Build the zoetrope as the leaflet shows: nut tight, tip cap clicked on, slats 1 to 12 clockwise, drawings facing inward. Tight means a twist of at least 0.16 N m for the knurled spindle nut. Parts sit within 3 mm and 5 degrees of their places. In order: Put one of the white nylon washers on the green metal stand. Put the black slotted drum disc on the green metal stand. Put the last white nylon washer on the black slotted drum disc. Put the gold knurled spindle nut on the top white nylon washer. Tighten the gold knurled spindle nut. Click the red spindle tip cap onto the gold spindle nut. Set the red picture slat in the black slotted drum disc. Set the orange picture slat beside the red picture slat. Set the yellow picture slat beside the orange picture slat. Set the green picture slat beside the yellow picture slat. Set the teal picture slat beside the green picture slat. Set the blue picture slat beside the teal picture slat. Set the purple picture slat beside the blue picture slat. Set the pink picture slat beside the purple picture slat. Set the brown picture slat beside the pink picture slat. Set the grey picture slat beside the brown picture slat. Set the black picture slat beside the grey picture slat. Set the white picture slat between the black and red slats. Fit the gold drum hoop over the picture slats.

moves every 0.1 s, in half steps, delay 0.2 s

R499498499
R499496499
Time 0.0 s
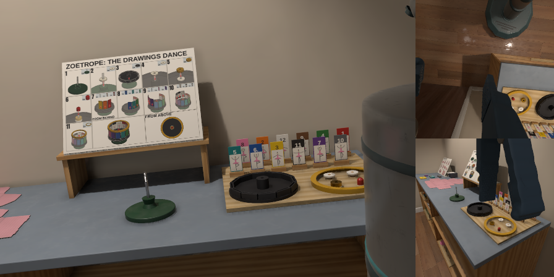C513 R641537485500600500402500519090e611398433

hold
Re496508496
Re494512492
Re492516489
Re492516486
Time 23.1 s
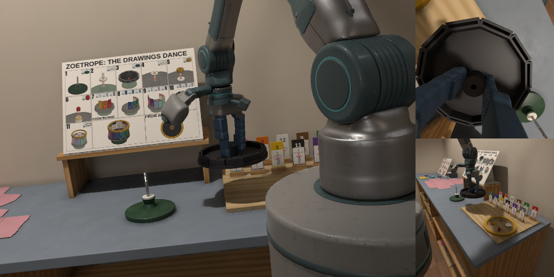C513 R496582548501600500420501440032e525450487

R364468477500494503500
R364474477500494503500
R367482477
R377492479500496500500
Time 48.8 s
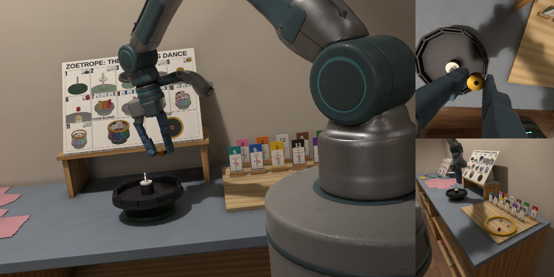C513 R460577545517599501598483509028e503461485

R466524500501436501500
R484522499501456501500
R496516499500474503500
R500506500500488503500
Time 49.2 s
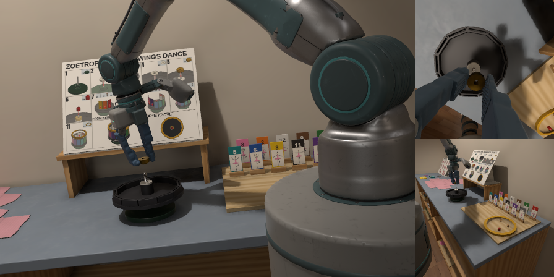C513 R451582545514599508583484554028e498465484

R501500499
hold
hold
hold
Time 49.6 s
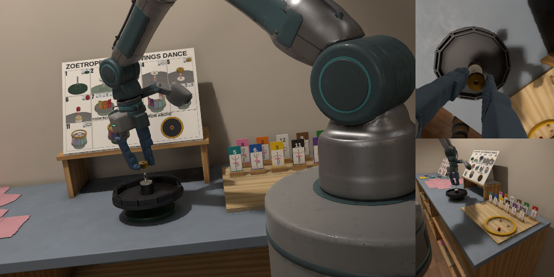C513 R451583545513599509580485558028e498465484

hold
R504496499
R506496497
R506496497
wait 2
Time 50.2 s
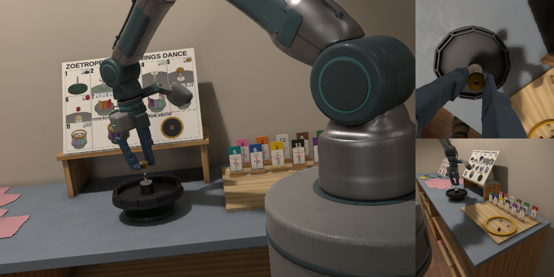C513 R451583545513599509580485558028e498464484

hold
R501502499
R501508499
R501512499
R501510499
R501510499
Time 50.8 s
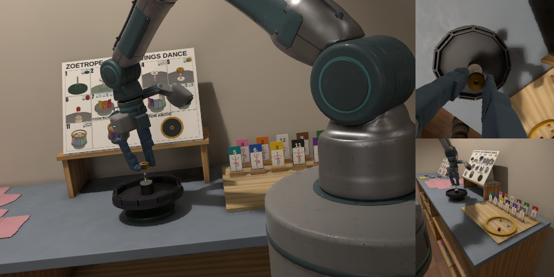C513 R451585545513599509580485558028e498466484

R501510499
R501506499
R503502497501500499500
hold
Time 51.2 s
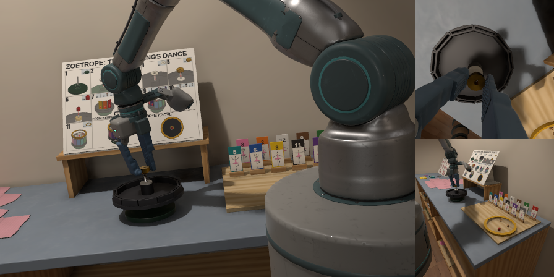C513 R451587545513599509580485558028e497467485

hold
R501508499
R501520499
R501522499
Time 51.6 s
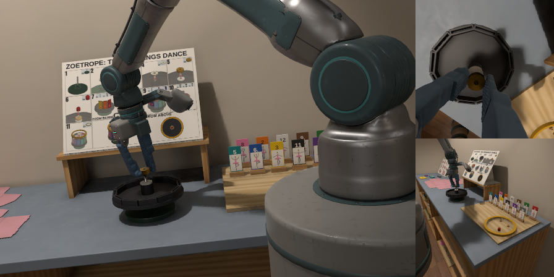C513 R451588545513599509580484558028e496467485

R503514497501502501500
R504504496501520501500
R506500494500544500500
R508500489500576500500
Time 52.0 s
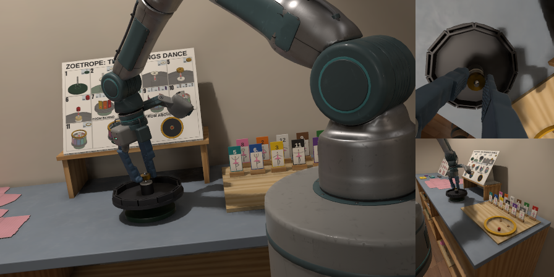C513 R451592545513599509581484557028e496469486

R508500486500602500500
R506500483501616499500
R503500483499620499500
R500500483500620500500
